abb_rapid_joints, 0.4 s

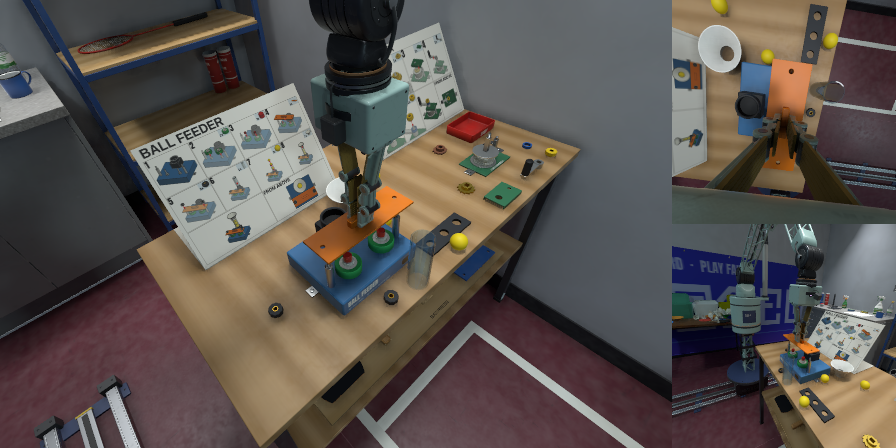R joints -5 48 95 1 37 4, 850 71 190, -2 1 -100, 0 -100 -1, 13. Torso joints 255. Base. Camera 525 -275 626, 43 57 -70, 74 -67 -8
MoveAbsJ [-4.7,48.3,95.5,0.9,37.3,4.2], vmax, fine, tool0;
g_MoveTo 12.8;
Set_torso [255.0];
Set_base [0.0,0.0,0.0];

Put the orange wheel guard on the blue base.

MoveAbsJ [-4.7,49.7,95.9,0.1,34.5,5.2], vmax, fine, tool0;
g_MoveTo 6.8;
